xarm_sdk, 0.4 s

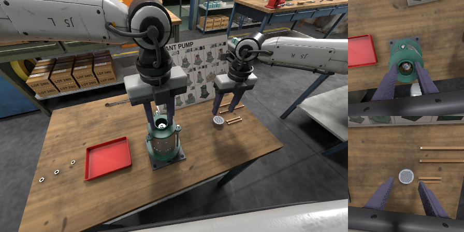R 495 -261 94, 0 0 -100, 9 -100 0, 64. L 390 0 187, 0 0 -100, 23 -97 0, 44. Base. Head -7 50. Camera 146 -9 512, 63 -8 -77, -12 -99 0
right.set_servo_cartesian([495.2, -261.0, 93.9, -179.9, 0.0, 4.9])
right.set_gripper_position(422)
left.set_servo_cartesian([390.4, -0.3, 186.7, -179.9, -0.1, 13.5])
left.set_gripper_position(290)
base.move(0.0, 0.0, 0.0)
head.move(-7.0, 50.4)

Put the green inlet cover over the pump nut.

right.set_servo_cartesian([495.2, -261.0, 93.8, -179.9, 0.0, 4.9])
left.set_servo_cartesian([390.4, -0.3, 184.7, -179.9, -0.1, 13.5])
left.set_gripper_position(370)
